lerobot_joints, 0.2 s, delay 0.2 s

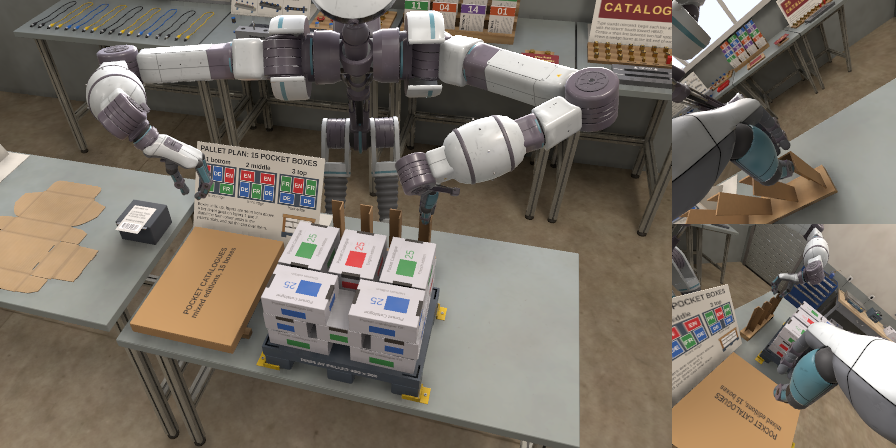R joints 150 95 -111 119 124 -80 -57, 475 -421 1086, 0 0 -100, 12 99 0, 20, tips 22 38 153, 30 78 155, 6 78 154. L joints 127 49 -113 130 118 -90 -119, 407 190 933, 0 -1 -100, 97 -24 0, 20, tips 22 -38 153, 30 -79 154, 6 -78 154. Torso joints 436. Base. Camera 1657 38 2035, -74 -6 -67, -4 100 -5
{"right_j1.pos": 149.6, "right_j2.pos": 94.7, "right_j3.pos": -111.0, "right_j4.pos": 119.4, "right_j5.pos": 123.9, "right_j6.pos": -80.3, "right_j7.pos": -57.1, "right_grip.pos": 17, "right_thumb_x.pos": 21.6, "right_thumb_y.pos": 37.8, "right_thumb_z.pos": 153.4, "right_index_x.pos": 29.9, "right_index_y.pos": 78.1, "right_index_z.pos": 154.8, "right_middle_x.pos": 5.6, "right_middle_y.pos": 78.0, "right_middle_z.pos": 154.4, "left_j1.pos": 127.4, "left_j2.pos": 49.3, "left_j3.pos": -113.5, "left_j4.pos": 129.9, "left_j5.pos": 118.4, "left_j6.pos": -90.4, "left_j7.pos": -118.9, "left_grip.pos": 17, "left_thumb_x.pos": 21.6, "left_thumb_y.pos": -38.2, "left_thumb_z.pos": 153.1, "left_index_x.pos": 29.8, "left_index_y.pos": -78.7, "left_index_z.pos": 154.2, "left_middle_x.pos": 5.7, "left_middle_y.pos": -78.2, "left_middle_z.pos": 154.3, "t1.pos": 435.9, "forward.pos": 0.0, "left.pos": 0.0, "turn_left.pos": 0.0}

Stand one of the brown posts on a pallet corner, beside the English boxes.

{"right_j1.pos": 149.6, "right_j2.pos": 94.7, "right_j3.pos": -111.0, "right_j4.pos": 119.4, "right_j5.pos": 123.9, "right_j6.pos": -80.3, "right_j7.pos": -57.1, "right_grip.pos": 17, "right_thumb_x.pos": 21.7, "right_thumb_y.pos": 38.1, "right_thumb_z.pos": 152.7, "right_index_x.pos": 29.9, "right_index_y.pos": 78.3, "right_index_z.pos": 154.9, "right_middle_x.pos": 5.7, "right_middle_y.pos": 78.6, "right_middle_z.pos": 154.7, "left_j1.pos": 127.4, "left_j2.pos": 49.4, "left_j3.pos": -113.4, "left_j4.pos": 129.9, "left_j5.pos": 118.4, "left_j6.pos": -90.4, "left_j7.pos": -119.0, "left_grip.pos": 5, "left_thumb_x.pos": 21.7, "left_thumb_y.pos": -45.7, "left_thumb_z.pos": 153.1, "left_index_x.pos": 29.8, "left_index_y.pos": -71.9, "left_index_z.pos": 154.3, "left_middle_x.pos": 5.7, "left_middle_y.pos": -69.4, "left_middle_z.pos": 154.4, "t1.pos": 435.9, "forward.pos": 0.0, "left.pos": 0.0, "turn_left.pos": 0.0}
